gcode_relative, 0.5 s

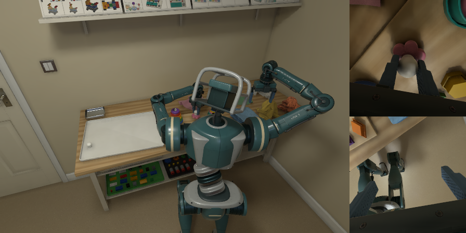R 285 -304 289, 0 0 -100, 0 -100 0, 110. L 488 51 64, 0 0 -100, -71 -70 0, 30. Base. Camera -729 186 909, 81 2 -59, 1 -100 -1

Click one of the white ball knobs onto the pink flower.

T2 G91 G1 X0.6 Y0.5 Z-16.2 A0.0 B0.0 C0.0 S1.2
